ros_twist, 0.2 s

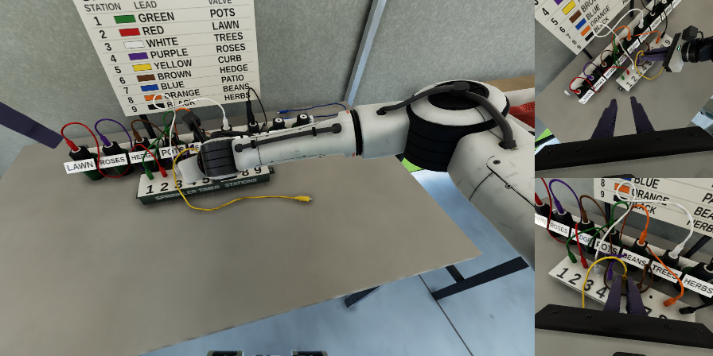R 558 173 66, 61 39 -69, 53 -85 0, 11. L 428 367 270, 31 -15 -94, -43 -90 0, 32. Base. Head 0 50. Camera 147 0 495, 65 0 -76, 0 -100 0

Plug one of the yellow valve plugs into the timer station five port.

right_twist: {linear: {x: 0.000, y: 0.000, z: -0.015}, angular: {x: 0.00, y: 0.00, z: 0.00}}
right_gripper: {position: 0.000}
left_twist: {linear: {x: 0.000, y: 0.000, z: 0.000}, angular: {x: 0.00, y: 0.00, z: 0.00}}
left_gripper: {position: 0.032}
cmd_vel: {linear: {x: 0.000, y: 0.000}, angular: {z: 0.00}}
head: {pan: 0.00, tilt: 0.00}
